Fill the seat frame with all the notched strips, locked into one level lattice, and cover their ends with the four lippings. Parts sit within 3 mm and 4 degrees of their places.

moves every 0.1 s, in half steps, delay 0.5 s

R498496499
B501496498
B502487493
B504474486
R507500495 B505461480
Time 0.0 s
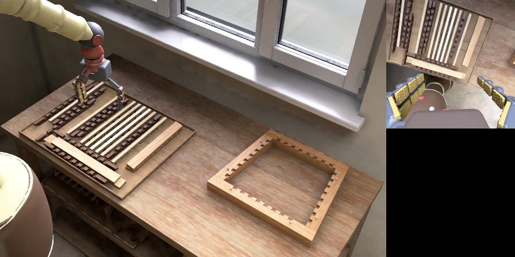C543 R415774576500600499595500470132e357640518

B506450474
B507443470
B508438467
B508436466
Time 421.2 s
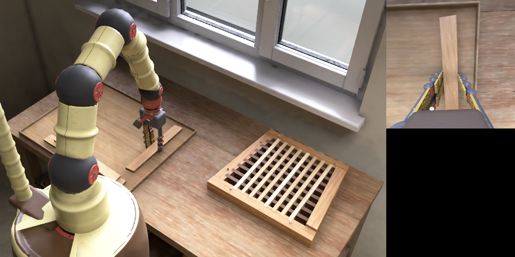C543 R458840592500600499580499440039e442679541

R501470498
R501458498
R501444498
R506436497
R532438489500502500500
R561448482
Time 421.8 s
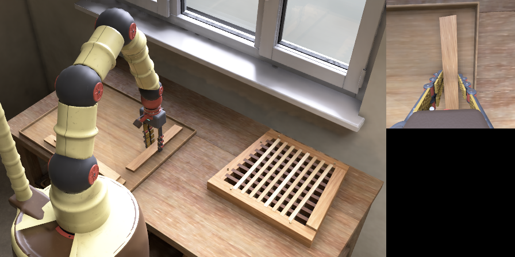C543 R458839592500600499580499440039e442678541

R584468479499504502500
R597486476
R601494473500504500500
R601492473501504498500
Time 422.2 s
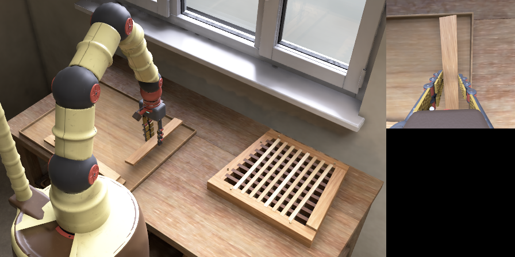C543 R459828592501600499580499440039e441670535

R599490472499504497500
R600490475499504497500
R602490480
R604492484501504498500
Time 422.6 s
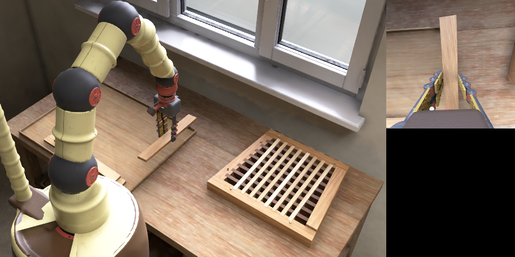C543 R475822588499600499578500438039e449667530

R603496481
R599498477499504497500
R590494476
R581492480501502498500
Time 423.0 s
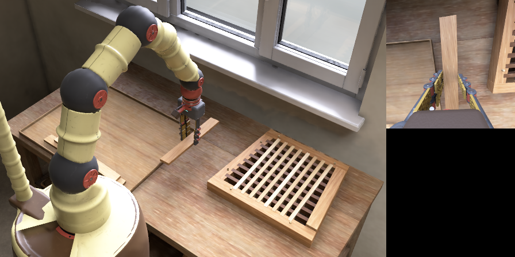C543 R496821582499600499577500436039e460669526

R574494480501504498500
R572496484
R563498483
R554502483498502499500
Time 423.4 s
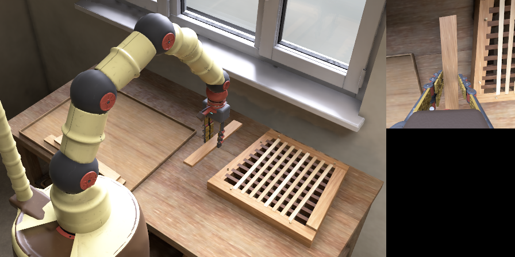C543 R518820579499600499575500434039e471673524

R539512485
R526522492501502498500
R511526497
R503520499
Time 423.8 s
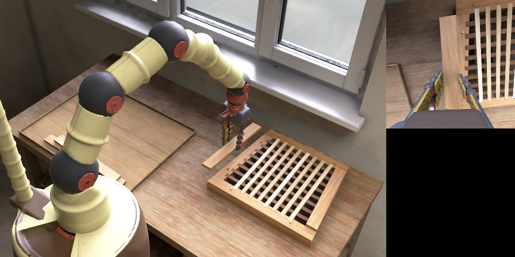C543 R535820575499600500574500432039e479677522

R498514499
R498508499
R498502499
hold
